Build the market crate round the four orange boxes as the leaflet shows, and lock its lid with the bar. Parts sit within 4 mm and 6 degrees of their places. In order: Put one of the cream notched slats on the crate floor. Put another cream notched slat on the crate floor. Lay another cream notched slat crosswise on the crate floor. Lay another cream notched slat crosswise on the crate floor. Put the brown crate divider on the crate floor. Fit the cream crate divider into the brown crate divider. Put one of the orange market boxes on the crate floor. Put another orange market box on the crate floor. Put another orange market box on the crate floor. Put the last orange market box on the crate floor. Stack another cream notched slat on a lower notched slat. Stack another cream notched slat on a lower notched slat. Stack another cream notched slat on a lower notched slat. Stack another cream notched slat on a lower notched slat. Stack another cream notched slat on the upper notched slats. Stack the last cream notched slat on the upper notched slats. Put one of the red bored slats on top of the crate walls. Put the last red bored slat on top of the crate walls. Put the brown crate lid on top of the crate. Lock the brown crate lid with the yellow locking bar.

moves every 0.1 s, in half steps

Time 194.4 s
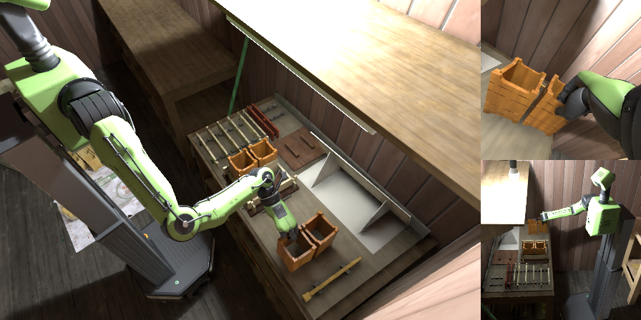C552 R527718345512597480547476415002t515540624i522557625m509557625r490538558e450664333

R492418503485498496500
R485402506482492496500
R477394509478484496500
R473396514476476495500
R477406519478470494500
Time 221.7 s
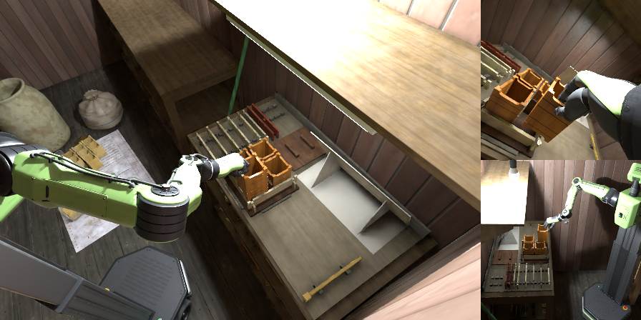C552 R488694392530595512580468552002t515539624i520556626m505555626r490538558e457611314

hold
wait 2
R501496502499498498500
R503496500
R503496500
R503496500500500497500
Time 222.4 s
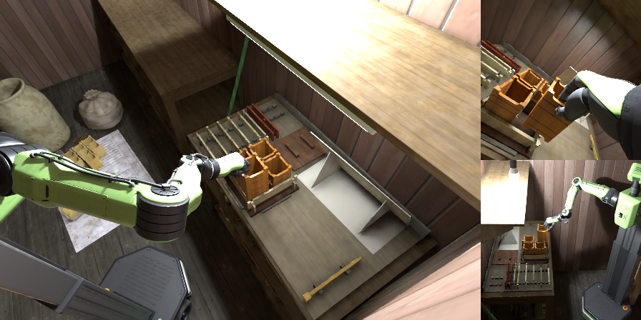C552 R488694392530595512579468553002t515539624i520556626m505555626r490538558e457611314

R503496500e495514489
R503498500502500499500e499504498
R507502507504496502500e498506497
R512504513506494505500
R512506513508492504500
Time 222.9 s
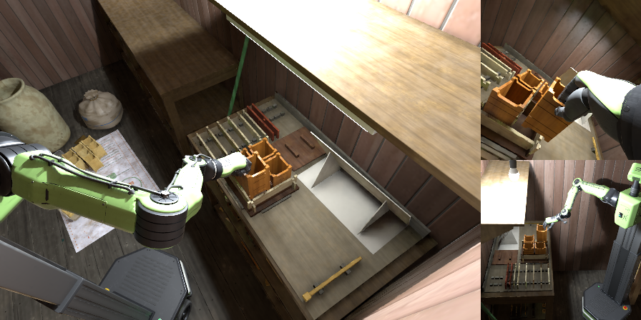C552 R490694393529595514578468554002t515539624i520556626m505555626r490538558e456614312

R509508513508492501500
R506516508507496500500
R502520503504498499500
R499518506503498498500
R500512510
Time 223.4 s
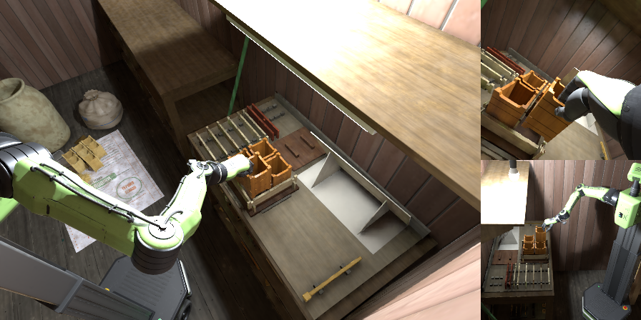C552 R491699395527594519576467555002t515539624i520556626m505555626r490538558e450630305

R499508513503500498500
R501506512503500498500
R501506509
R499508506
R499512506
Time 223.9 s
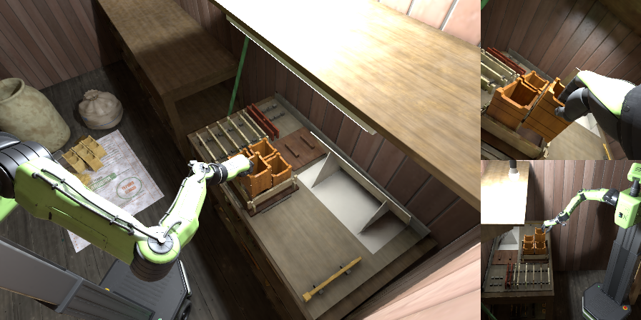C552 R491701397528594521576465555002t515539624i520556626m505555626r490538558e446640304

R501518504
R501524502
R501524502500500500500
R501526502
R502526503500500500500
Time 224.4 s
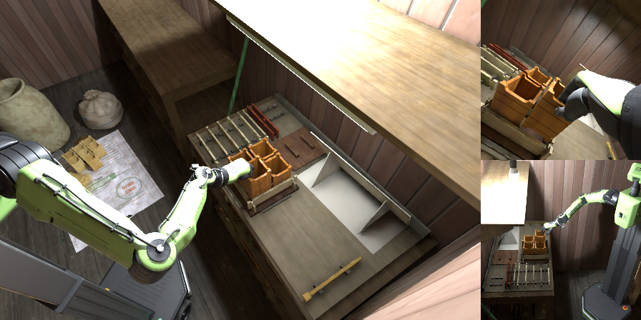C552 R492708397527594520576466555002t515539624i520556626m505555626r490538558e441649305

R501530502
R501534502498500501500
R501536502
R501536502
R501528502500500500500
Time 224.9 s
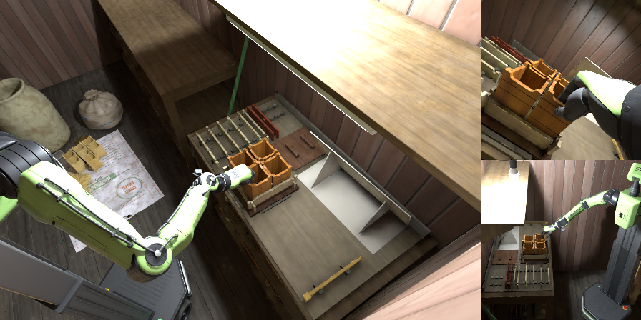C552 R492717397526595519577468556002t515539624i520556626m505555626r490538558e436658307

R503520500500500500500
R501510502
hold
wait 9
R501498502t502515495i500491497m500493497
R501496502t499500500i500499500m500499500
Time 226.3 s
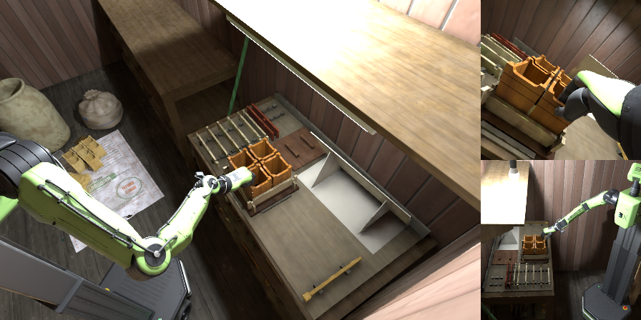C552 R492720397525595519577468556002t515538624i520556626m505555626r490538558e434661309

R500494500t500498500i500501500m500501500
R500492500t500498500i499502500m500503500
R500480500t500497499i499504499m500504499
R499464498500500497500t500495499i500507499m500507499r500500502
R495448494499504498500t500494500i502505500r500501504
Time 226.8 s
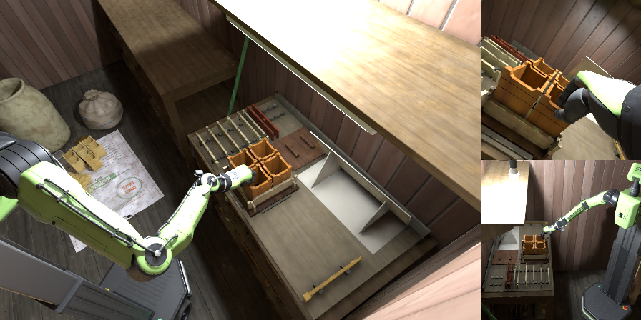C552 R492716397526595519576467556012t515533624i520561626m505560626r490538559e436658307

R490444483496508498500i503503500m501503500r500501505
R481462464487516499500t501499501i503500500r500501504
R474490444480524500500r500502504
R471512432477530502500
R470524428475530503500t500501500
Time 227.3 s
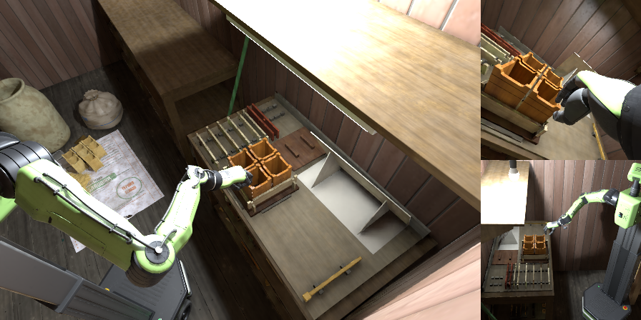C552 R488709387529596504584473546018t515530625i523563626m506563626r490540565e441647303

R472530427475530503500
R472532427474528504500
R474534427474528504500
R473534426473528507500
R474532427473528507500
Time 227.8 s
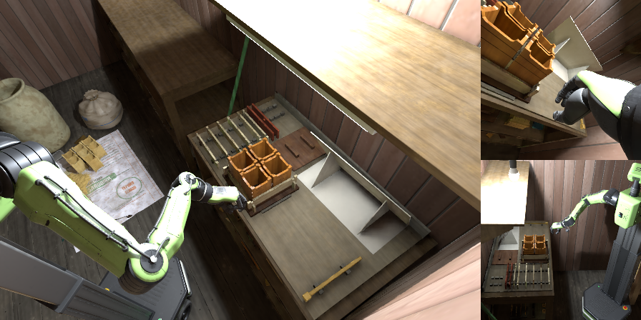C552 R481717366522594476595485528018t515530625i523563626m506563626r490540566e436653300

R474530427471526508500
R478528432473524507500
R479526436476520508500
R482522449480516507500
R488516459484514505500
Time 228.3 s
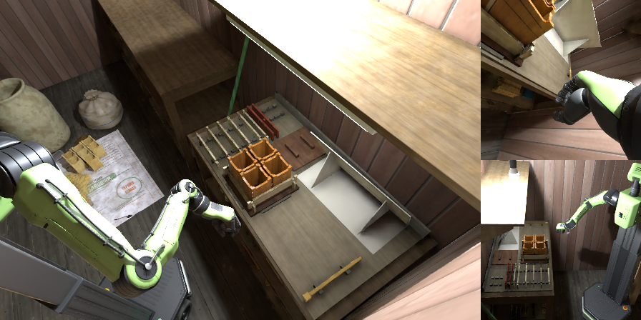C552 R475724349510588453599495511018t515530625i523563626m506563626r490540566e430659299

R494508477490508503500
hold
hold
hold
B500500502
B502500509
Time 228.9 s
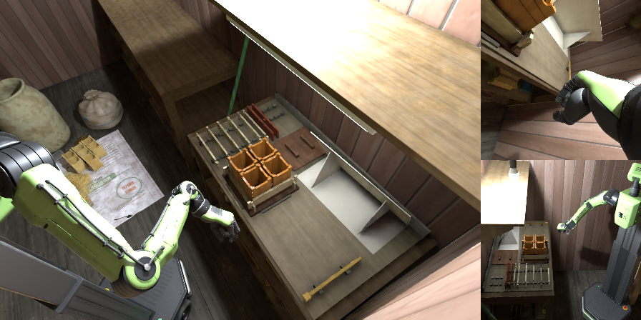C552 R474725346507585448600497508018t515530625i523563626m506563626r490540566e429660300

B504500519
B507500530
R501500504500500500500 B509500540
R499500506 B511500549
B512501557
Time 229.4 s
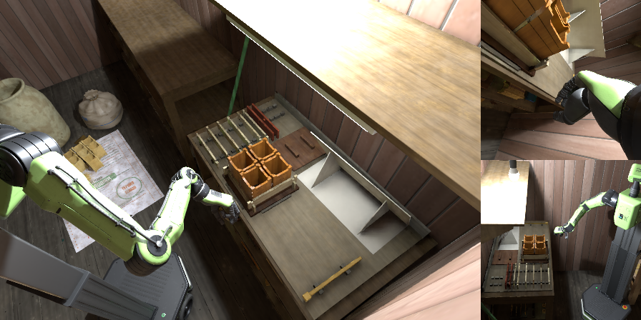C552 R473725365512586450598497519018t515530625i523563626m506563626r490540566e434660315

B514501565
R500498503 B516501571
B517501576
B518501581
B518501584
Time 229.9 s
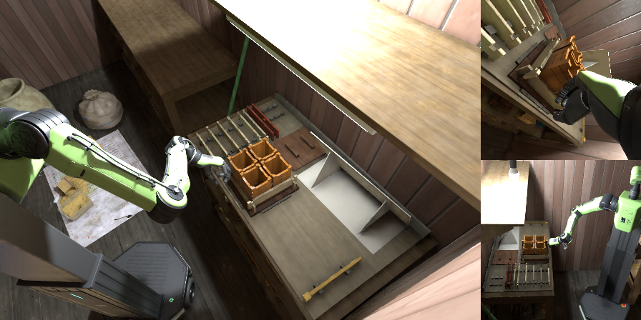C552 R465725409525586455590497543018t515530625i523563626m506563626r490540566e440660350

B519502585
B519502585
B519502584
B518502581
B517501577
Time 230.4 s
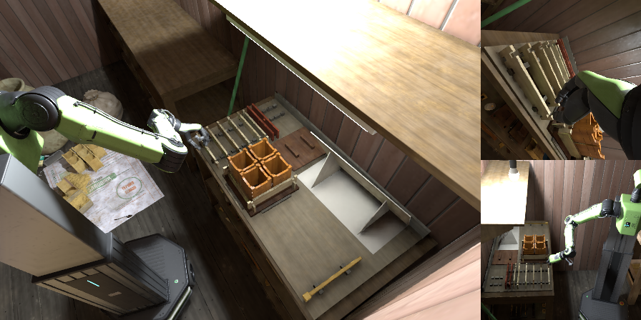C552 R440725456537586464573497568018t515530625i523563626m506563626r490540566e434660392

B516501572
B515501567
B513501561
B511501552
R500500497 B509501544
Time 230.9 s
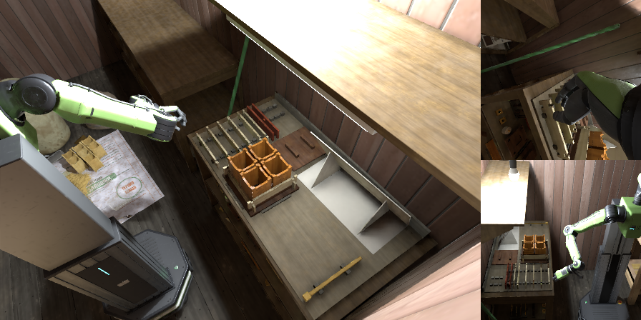C552 R412725485545585474555497583018t515530625i523563626m506563626r490540566e422660421

B508501534
B505501523
R502500499 B503501513
R503500498
hold
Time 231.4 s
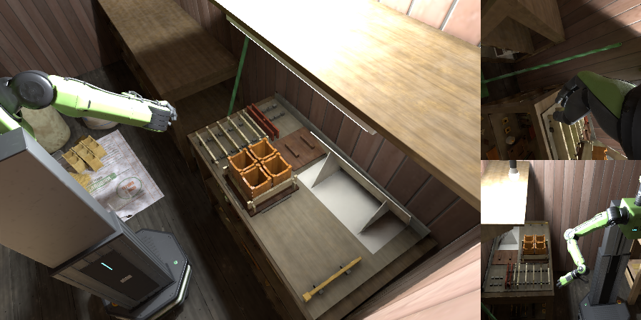C552 R402725493547585477549497587018t515530625i523563626m506563626r490540566e416660430

hold
hold
hold
R512504499498508497500t500501500i500499500m500499500 B500500500
R526510498494516492500t500505499i500497499m500497499r500500499
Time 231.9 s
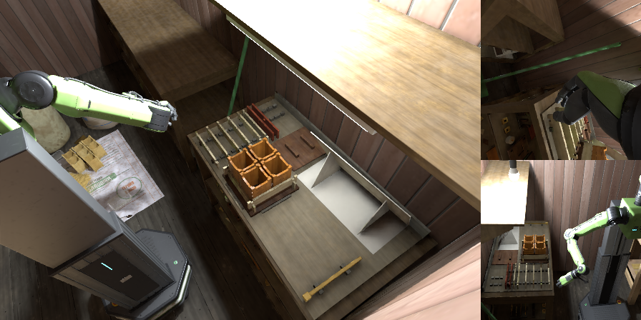C552 R403725493547585476550497586018t515530625i523563626m506563626r490540566e416660430

R539516499492524489500t500501500i500499500m500499500r501500500
R546518499488528487500t500501500i500499500m500499500
R551518495487530485500r500500501
R554516496487530485500
R555516494485530486500
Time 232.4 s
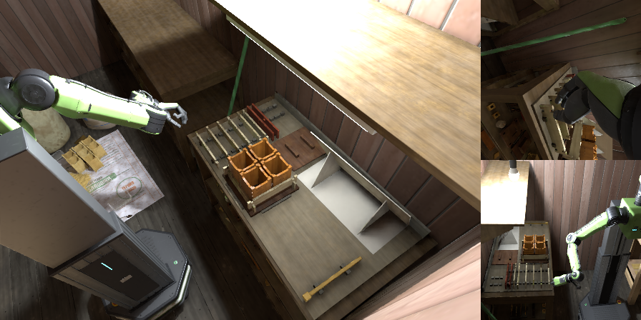C552 R415729491548576456570498572014t515532624i523561626m506561625r490540566e409665434

R557516493485530486500
R556518492485528489500
R551520492487526492500
R540520493489520495500
R528520494494514499500
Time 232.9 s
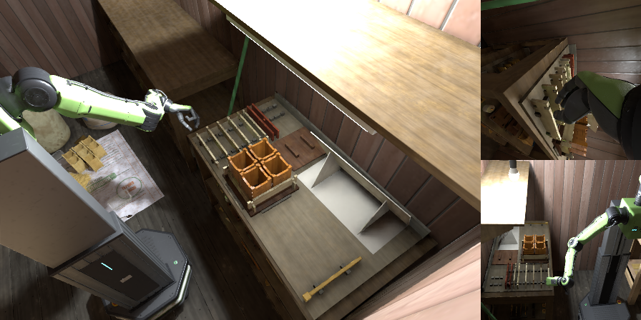C552 R428734489540565436585500553014t515532624i523561626m506561625r490540566e402668442

R514512495
R503504498500502500500
hold
R500498500
hold
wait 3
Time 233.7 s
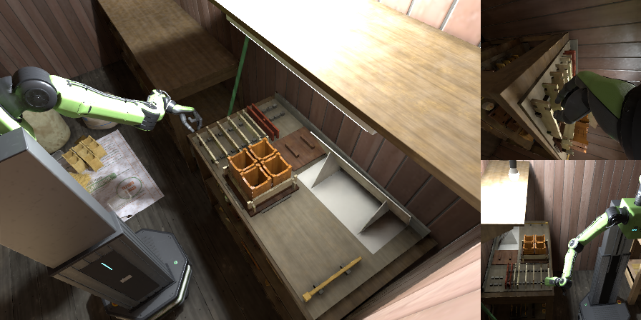C552 R430736488538565434586500550014t515532624i523561626m506561625r490540566e401669443

hold
R498502501
R498508504501500502500
R500516503502500503500
R500524500501500504500
R500528500502500506500
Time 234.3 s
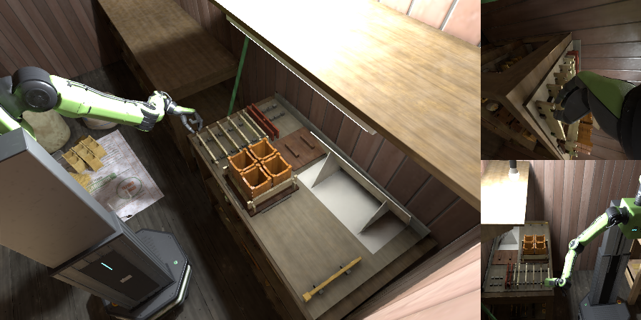C552 R430740489536566434586502550014t515532624i523561626m506561625r490540566e400669443

R500528500502500506500
R500526500502500506500
R500526500502500506500
R500522500
R500518500502500503500
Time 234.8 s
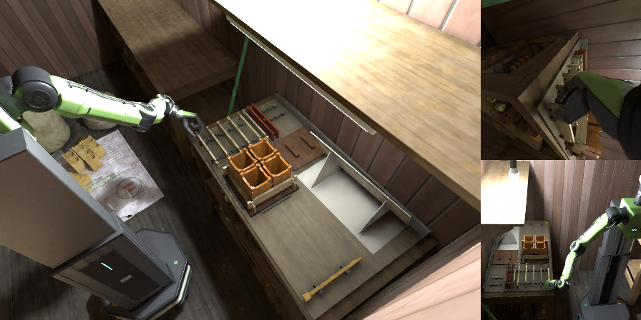C552 R430746489533569435586506550014t515532624i523561626m506561625r490540566e396671444

hold
R499504498
hold
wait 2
Rt500505500i500495500m500495500
hold
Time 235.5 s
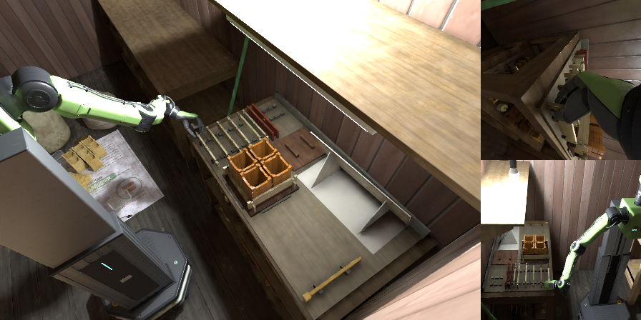C552 R430747489533569436586506550010t515534624i523559626m506559626r490540566e396671444

Rt500505500i500494500m500495500
Ri500499500m500499500
Rt501511496i499494497m500495497r500500498
Rt502522490i498489495m499490494r500500497
R500500500t504530485i497484493m499485492
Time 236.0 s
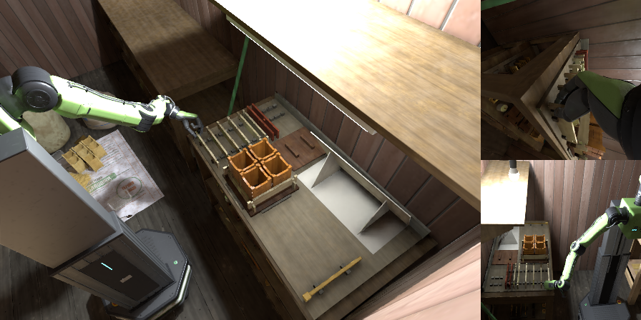C552 R430747489533569436586506550004t515538624i524557625m506556625r490540564e396671444

Rm499486493r500500497
Rt503528487r500500497
hold
Rr500500497
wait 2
Rr500497499
hold
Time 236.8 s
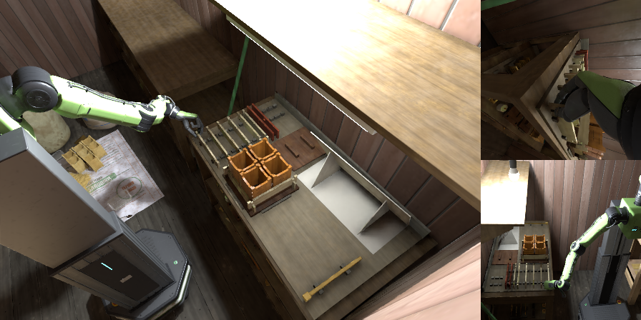C552 R430747489533569436586506550003t515538624i524556625m506556625r490540559e396671444

hold
hold
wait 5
R498484501498500497500
R497466500498500494500
R497452500497500490500
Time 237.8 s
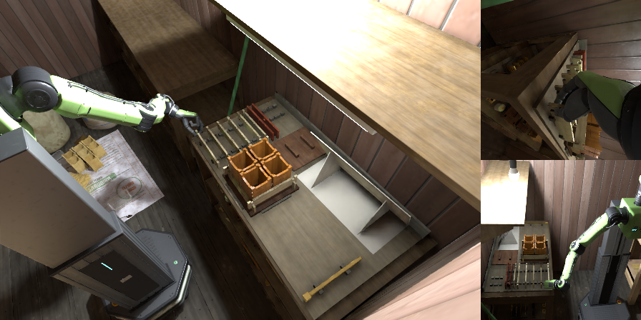C552 R430744489534568435586504551003t515538624i524556625m506557625r490538559e397671444

R499444498496500488500
R502434503496498488500
R510430507495494486500
R533436525497486490500
R556450543501476492500
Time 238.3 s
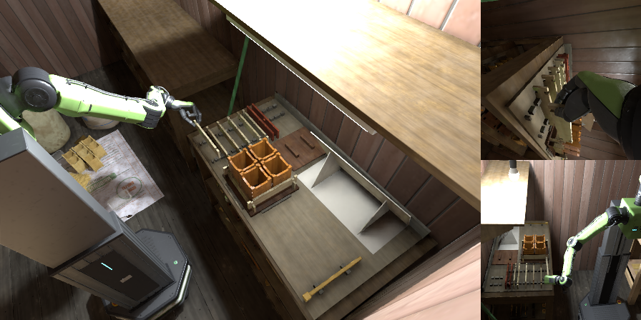C552 R433728491545563436583497555003t515538624i524556625m506557625r490538559e405665443

R570464555504468495500
R576474556505466496500
R576478556505466496500
R576478556505464496500
R576478556506464498500
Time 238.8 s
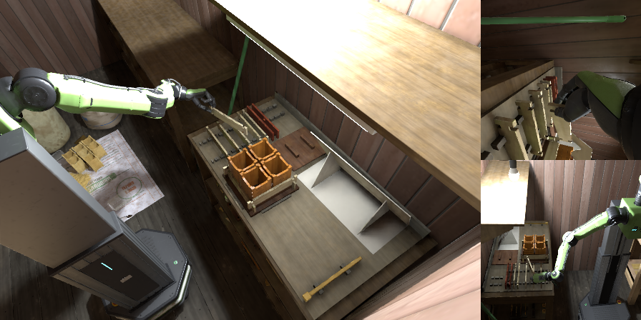C552 R452721507563563454564492576003t515538624i524556625m506557625r490538559e413655445

R576478556506464498500
R568478549506468498500
R558480542504470499500
R545484531506476501500
R534486523506482501500
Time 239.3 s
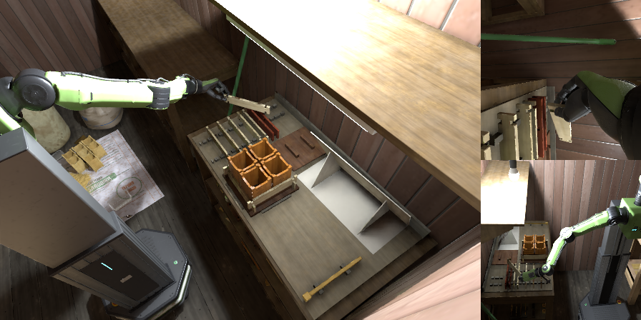C552 R469716520573564476541488590003t515538624i524556625m506557625r490538559e418648446

R518490511
hold
R500498500
hold
hold
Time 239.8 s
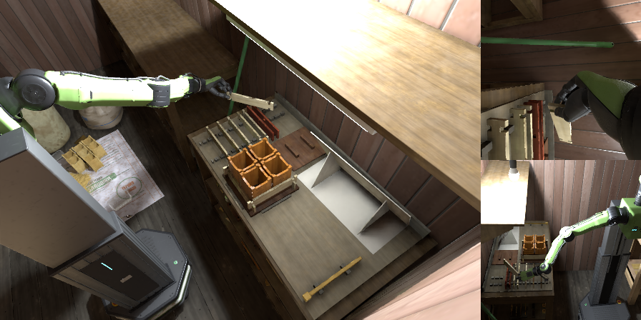C552 R471715521573565479538487592003t515538624i524556625m506557625r490538559e418646446

hold
hold
R480490510498498497500
R461482518495496496500
R455480523500498497500
R461482518506502501500
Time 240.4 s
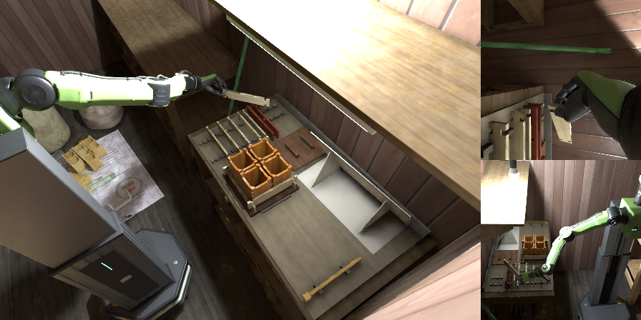C552 R465712524574564480536488592003t515538624i524556625m506557625r490538559e418646447

R478488511
R492494503
hold
hold
B500500499
